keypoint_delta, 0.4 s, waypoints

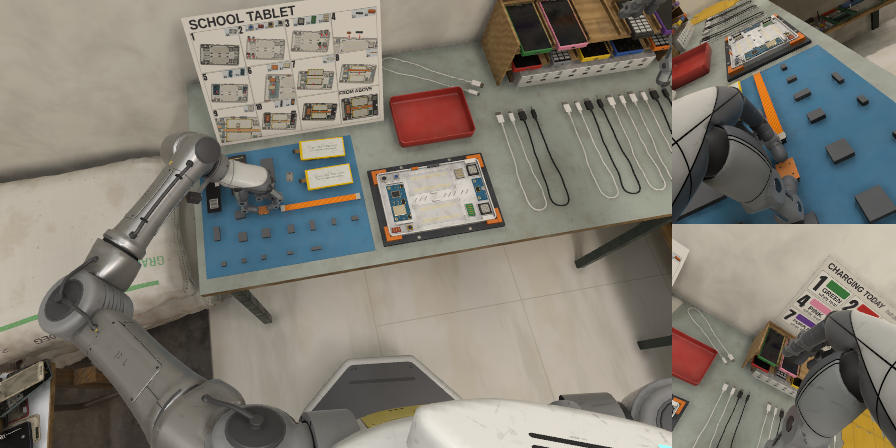R 429 490 460, 0 100 0, -6 0 100, 104, tips 9 -10 133, 25 112 135, 7 113 135, -11 113 131. L -183 945 402, 8 97 -23, -98 5 -17, 7, tips 17 -34 123, 18 -67 124, 7 -47 73, -11 -44 65. Base. Camera 956, -1 93 36, 100 1 0

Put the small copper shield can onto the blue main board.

R500500500500500500500500500 L500494500507499501494499499t501495499i500504499m500499499r500500499 B500500500
